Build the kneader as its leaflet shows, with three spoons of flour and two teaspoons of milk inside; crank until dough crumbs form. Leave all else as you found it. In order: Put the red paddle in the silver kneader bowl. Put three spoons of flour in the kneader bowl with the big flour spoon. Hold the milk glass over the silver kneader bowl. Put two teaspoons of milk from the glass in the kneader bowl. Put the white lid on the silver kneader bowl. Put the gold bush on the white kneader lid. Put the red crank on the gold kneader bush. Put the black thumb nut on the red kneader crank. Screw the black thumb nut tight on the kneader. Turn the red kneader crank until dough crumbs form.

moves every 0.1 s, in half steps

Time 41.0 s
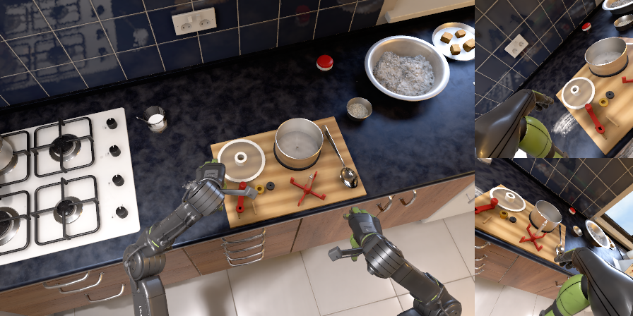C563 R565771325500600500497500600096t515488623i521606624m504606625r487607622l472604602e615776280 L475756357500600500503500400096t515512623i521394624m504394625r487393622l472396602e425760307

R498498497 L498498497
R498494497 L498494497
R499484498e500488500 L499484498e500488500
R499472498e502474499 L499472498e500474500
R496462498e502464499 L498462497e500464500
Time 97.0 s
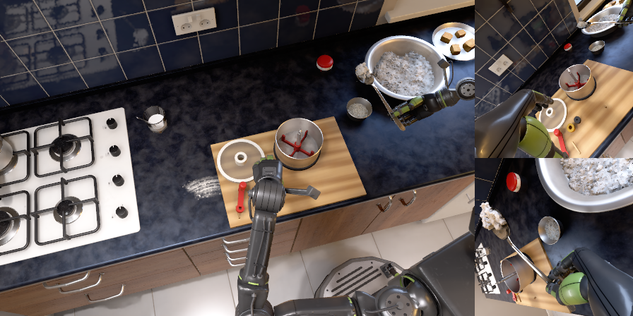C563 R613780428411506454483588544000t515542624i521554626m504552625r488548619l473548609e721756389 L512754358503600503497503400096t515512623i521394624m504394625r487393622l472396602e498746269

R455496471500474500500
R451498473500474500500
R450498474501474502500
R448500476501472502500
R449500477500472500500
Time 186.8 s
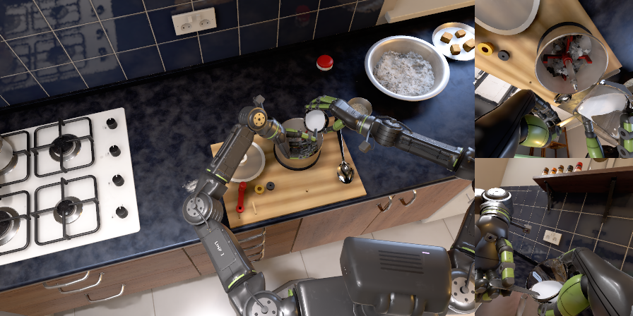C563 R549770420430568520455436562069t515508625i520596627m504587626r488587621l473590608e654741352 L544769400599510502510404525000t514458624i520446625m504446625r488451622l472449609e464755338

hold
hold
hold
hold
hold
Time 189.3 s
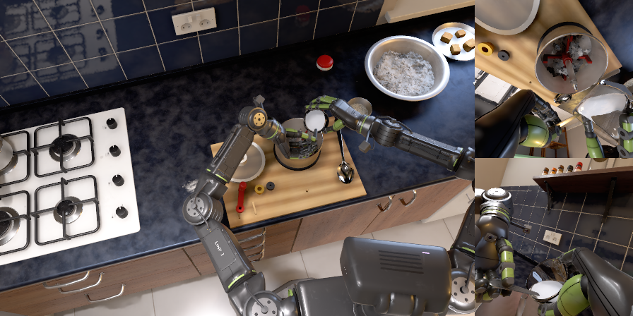C563 R549770420430568520455436562069t515508625i521595627m504587626r487588622l473590608e654741352 L544769400599510502510404525000t514458624i520446625m504446625r488451622l472449609e464755338

R502496496503502498500
R502496496504502499500
R502496496504500499500
R500496497504500499500
R500494497504500499500 L499500496506500498500
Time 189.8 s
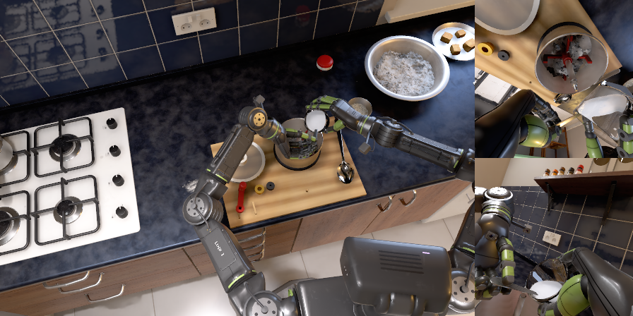C563 R549770420431569522455435561069t515508625i521595627m504587626r487587622l473590608e655743351 L544769400599510502510404525000t514458624i520446625m504446625r488451622l472449609e464755338

L499502496510500497500
R498496497 L498504494513500498500
L498504494513500498500
L499502496512500496500
R500496497 L499502496510500497500
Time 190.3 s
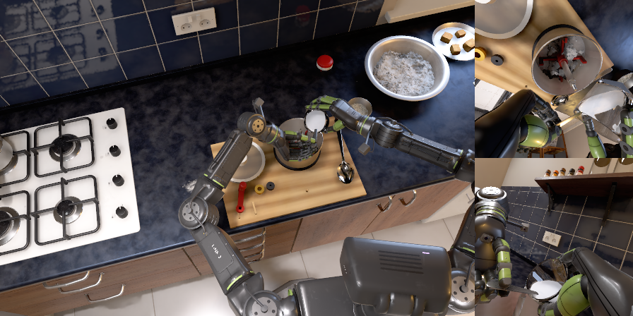C563 R549770420431569523455434560069t515508625i521595627m504587626r487587622l473590608e655744351 L544770399600507503507401514000t514458624i520446625m504446625r488451622l472449609e461758336

L499504496509500499500
L499502496509500499500
L499502496509500499500
L499502496509500499500
L499502496508500497500
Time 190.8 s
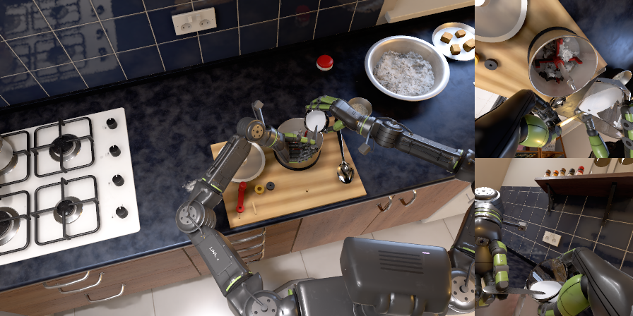C563 R549770420431569523455434560069t515508625i521595627m504587626r487587622l473590608e655744351 L544771399600506504505400506000t514458624i520446625m504446625r488451622l472449609e458760334

L499500496508500497500
L498498497509500499500
L499496496
L499496496504500499500
L500498497504500499500t501486494i500509496
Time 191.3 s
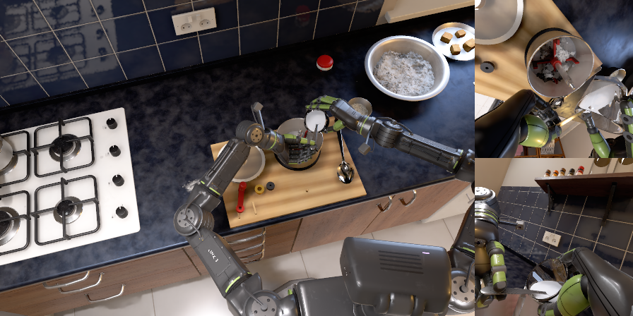C563 R549770420431569523455434560069t515508625i521595627m504587626r487587622l473590608e655744351 L544771398600504504504400499000t514458624i520446625m504446625r488451622l472449609e457761332

L500498497
L500498497502500499500
hold
L499498496
hold
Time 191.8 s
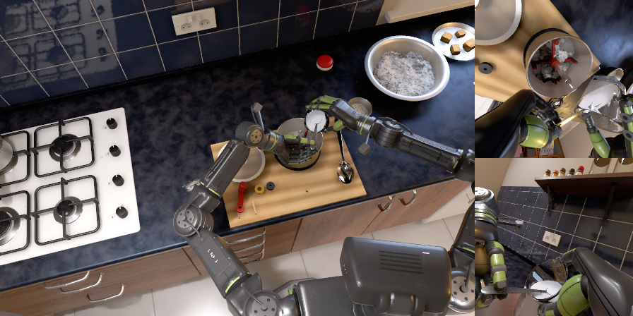C563 R549770420431569523455434560069t515508625i521595627m504587626r487587622l473590608e655744351 L544771398600503504503400498000t515459624i521446625m504447625r488451622l472449609e457762332

hold
hold
hold
hold
hold
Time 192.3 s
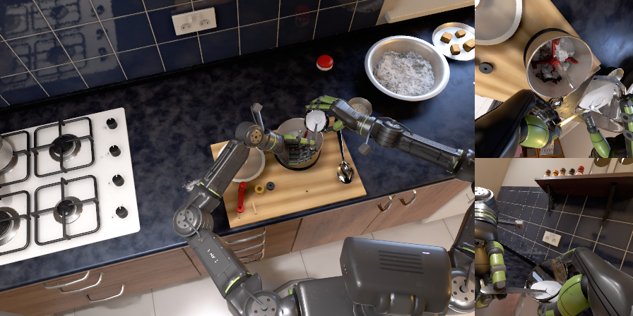C563 R549770420431569523455434560069t515508625i521595627m504587626r487587622l473590608e655744351 L544771398600503504503400498000t515459624i521446625m504447625r488451622l472449609e456762332

hold
hold
hold
hold
hold
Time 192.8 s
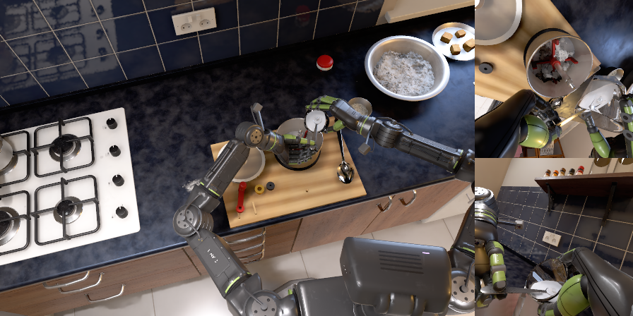C563 R549770420431569523455434560069t515508625i521595627m504587626r487587622l473590608e655744351 L544771398600503504503400498000t515459624i521446625m504447625r488451622l472449609e456762332

hold
hold
hold
hold
hold
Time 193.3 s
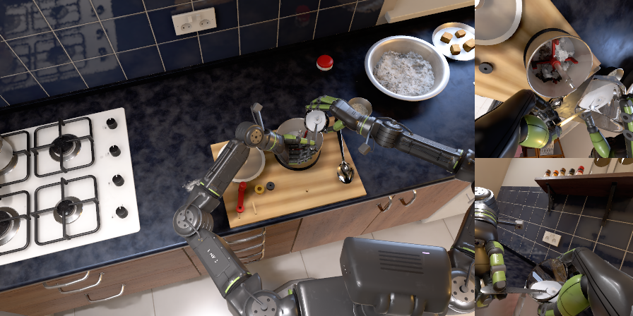C563 R549770420431569523455434560069t515508625i521595627m504587626r487587622l473590608e655744351 L544771398600503504503400498000t515459624i521446625m504447625r488451622l472449609e456762332

hold
hold
hold
hold
hold
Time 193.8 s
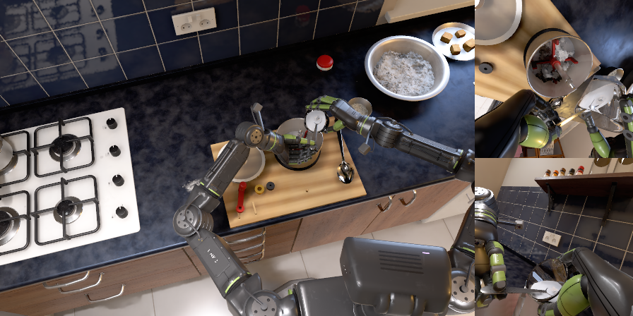C563 R549770420431569523455434560069t515508625i521595627m504587626r487587622l473590608e655744351 L544771398600503504503400498000t515459624i521446625m504447625r488451622l472449609e456762332

hold
hold
hold
hold
hold
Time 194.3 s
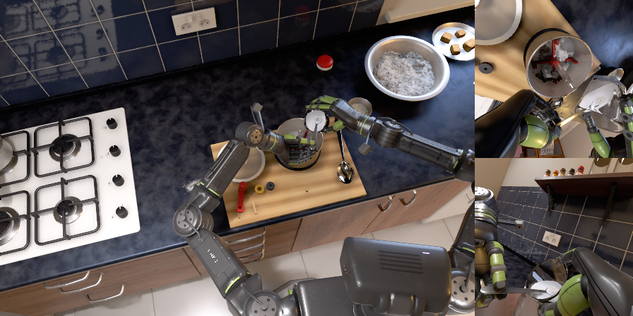C563 R549770420431569523455434560069t515508625i521595627m504587626r487587622l473590608e655744351 L544771398600503504503400498000t515459624i521446625m504447625r488451622l472449609e456762332

hold
hold
hold
hold
hold
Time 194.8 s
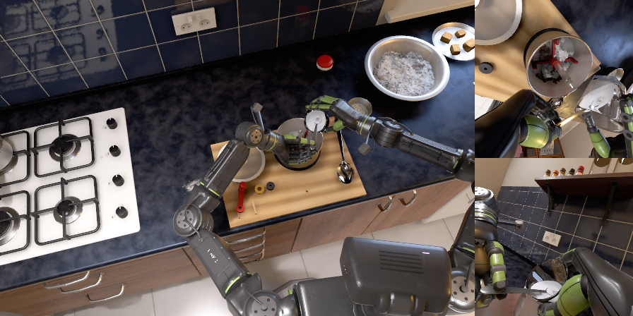C563 R549770420431569523455434560069t515508625i521595627m504587626r487587622l473590608e655744351 L544771398600503504503400498000t515459624i521446625m504447625r488451622l472449609e456762332

hold
hold
hold
hold
hold
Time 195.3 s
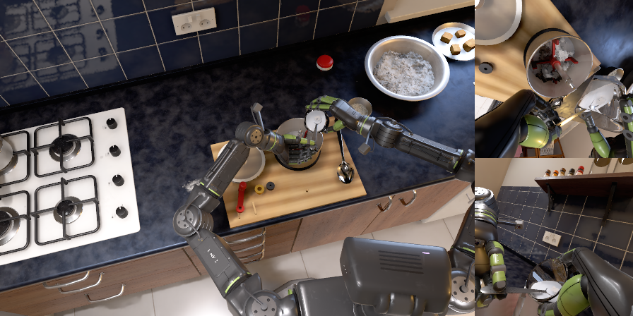C563 R549770420431569523455434560069t515508625i521595627m504587626r487587622l473590608e655744351 L544771398600503504503400498000t515459624i521446625m504447625r488451622l472449609e456762332

hold
hold
hold
hold
L502498496504500502500
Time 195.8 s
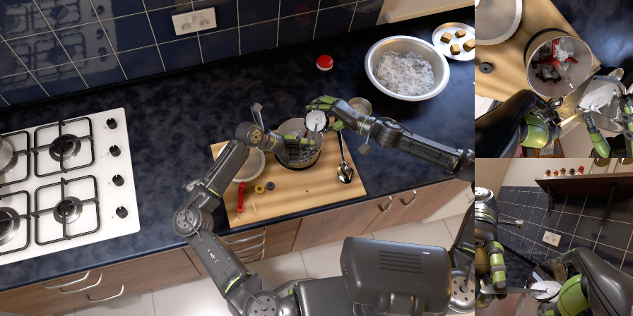C563 R549770420431569523455434560069t515508625i521595627m504587626r487587622l473590608e655744351 L544771398600503504503400498000t515459624i521446625m504447625r488451622l472449609e456762332

L502500496510500503500
L502498496512500503500e493492497
L502498496511500505500
Rt502526497i499496501 L500496497507500503500
L499496496506500501500
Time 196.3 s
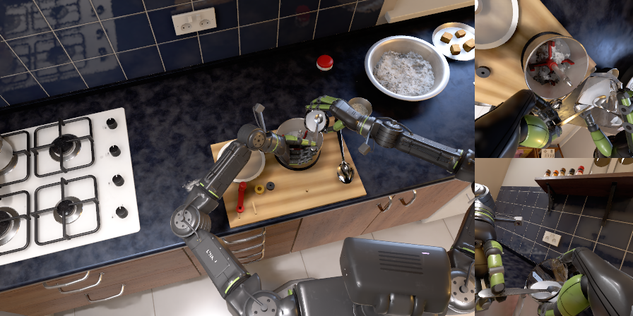C563 R549770420431569523455434560069t515508625i521596627m504587626r487587622l473590608e655744351 L544772398600506504506401490000t515459624i521446625m504447625r488451622l472449609e455761331

L499494496
L499494496504500499500
L499494496
Rm501487498r500501500 L499494496
L500494497502500499500
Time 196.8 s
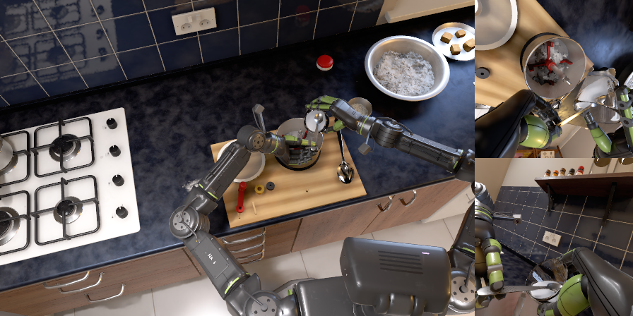C563 R549770420431569523455434560070t516507625i520597627m504587626r487587622l473590608e655744351 L544771397600505504506401487000t515459624i521446625m504447625r488451622l472449609e454761331

hold
hold
Rt500526497r500499500
hold
hold
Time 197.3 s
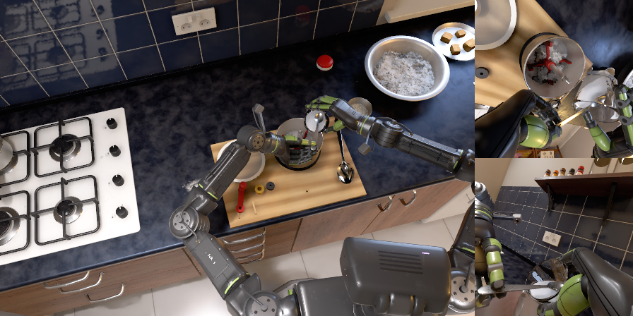C563 R549770420431569523455434560070t516507625i520597627m504587626r487587622l473590608e655744351 L544771397600505504505401486000t515459624i521446625m504447625r488451622l472449609e454761331

hold
hold
hold
hold
hold
